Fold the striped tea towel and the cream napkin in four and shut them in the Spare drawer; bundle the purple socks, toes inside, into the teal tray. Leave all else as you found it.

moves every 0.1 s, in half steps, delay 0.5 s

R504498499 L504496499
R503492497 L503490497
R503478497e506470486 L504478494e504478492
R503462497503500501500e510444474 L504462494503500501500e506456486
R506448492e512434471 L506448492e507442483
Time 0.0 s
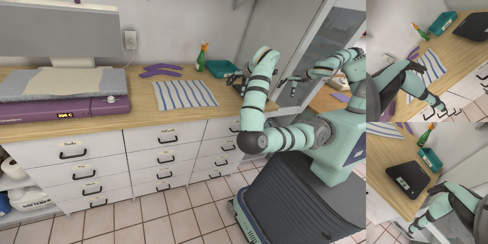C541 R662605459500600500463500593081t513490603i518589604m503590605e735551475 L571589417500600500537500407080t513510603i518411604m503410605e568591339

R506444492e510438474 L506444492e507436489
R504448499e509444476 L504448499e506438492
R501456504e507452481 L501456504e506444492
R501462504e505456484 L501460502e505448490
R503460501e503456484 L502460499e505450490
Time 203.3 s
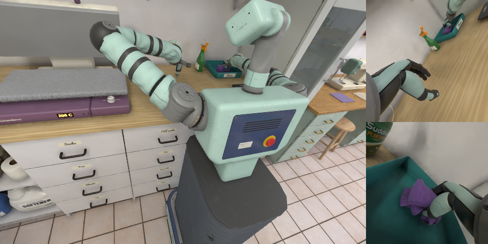C541 R596629564497595531489469595012t513527604i518551605m504552606e633587462 L505600466503598521484521404038t513486604i518436605m503435606e445543387

R501494496t500481501i500520501m500517501
Rt500474500i500527500m500521500
R501492496t500478499i500523499m500521499
Rt500486499
R499494496t500493499i500505499
R499494496
R501494496t500499500m500501500
R501494496
R501494496
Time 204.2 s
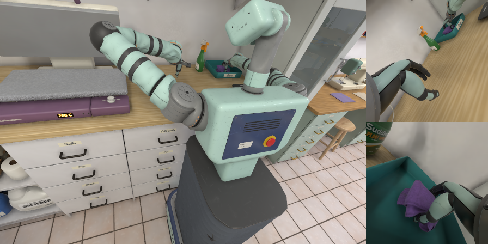C541 R596628564497595531489469595062t513502605i518578606m504576606e634587462 L505600466503598521484521404038t513486604i518436605m503435606e445543387

R501492496
hold
R499494496
R499492496
R501476496501500502500
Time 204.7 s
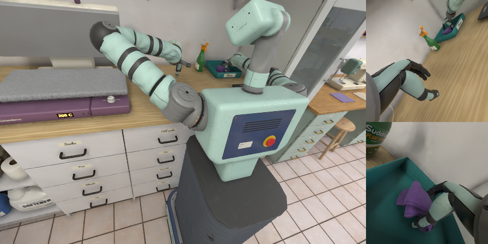C541 R596627564497595531489469595070t512498605i518581605m504580606e634587462 L505600466503598521484521404038t513486604i518436605m503435606e445543387

R501458496
R500444494
R501434489e507466502
R497428472
R494432447
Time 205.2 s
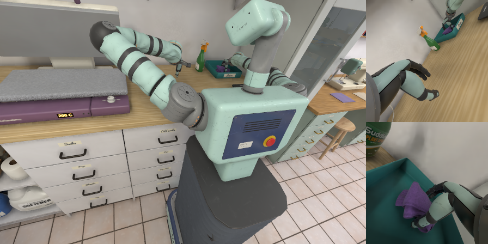C541 R596626564497595531489469595070t512498605i518581605m504580606e634586462 L505600466504598521484521404038t513486604i518436605m503435606e445543387

R489444421
R486454404
R484460398
R485464400
R485470414
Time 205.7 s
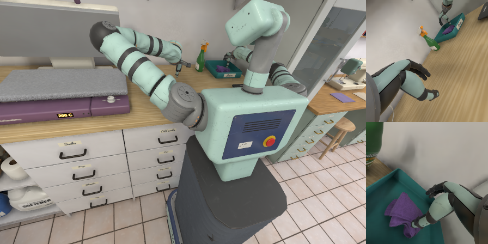C541 R596610560496595531490469594070t512498605i518581605m504580606e642577461 L505601466504598521484521404038t513486604i518436605m503435606e445543387

R489476432
R494484462
hold
hold
R499498498
